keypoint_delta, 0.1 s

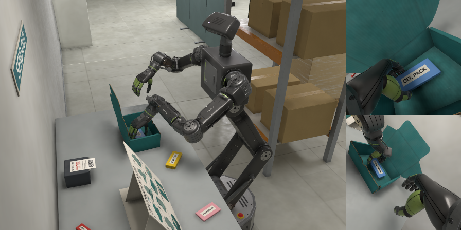R -184 947 1777, -22 97 -6, -66 -20 -73, 62, tips 15 9 124, 21 86 126, 4 86 125, -13 86 122, -28 88 109. L -197 1078 1533, -2 100 0, 93 2 36, 53, tips 15 -11 124, 21 -79 126, 4 -79 125, -12 -78 121, -28 -90 109. Base. Camera 1119, -1 53 85, 100 1 0

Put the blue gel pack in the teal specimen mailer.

R500500500t500500500i500500500m500500500l500500500 L499516500486500496513500506t500483498i500509499m500504499r500502500l500500500 B500500500
